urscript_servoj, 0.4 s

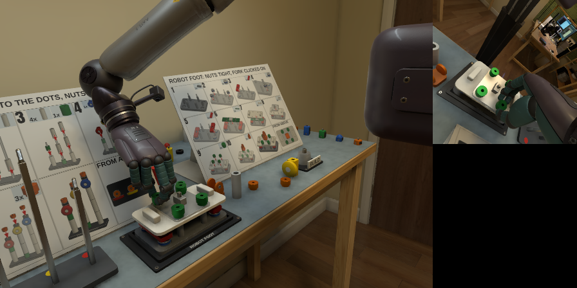R joints 6 84 48 64 143 -85 35, 493 156 77, 0 0 -100, -100 -5 0, 16, tips 16 30 124, 24 61 125, 6 61 125, -10 43 56, -22 42 51. Torso joints 876. Base. Camera 54 396 329, 71 -63 -31, -68 -73 -6
servoj([0.1062, 1.4626, 0.8295, 1.1194, 2.4945, -1.4874, 0.6157])
rq_move(213)
set_thumb([0.016, 0.030, 0.124])
set_index([0.024, 0.061, 0.125])
set_middle([0.006, 0.061, 0.125])
set_ring([-0.010, 0.043, 0.056])
set_little([-0.022, 0.042, 0.051])
set_torso([0.876])
set_base([0.000, 0.000, 0.0000])

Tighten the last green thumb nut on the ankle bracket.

servoj([-0.0133, 1.4158, 0.8013, 1.1906, 2.2305, -1.5735, 0.2088])
rq_move(174)
set_thumb([0.015, 0.023, 0.124])
set_index([0.024, 0.070, 0.125])
set_middle([0.006, 0.069, 0.125])
set_ring([-0.010, 0.042, 0.060])
set_little([-0.022, 0.041, 0.054])
set_base([0.000, 0.000, 0.0002])
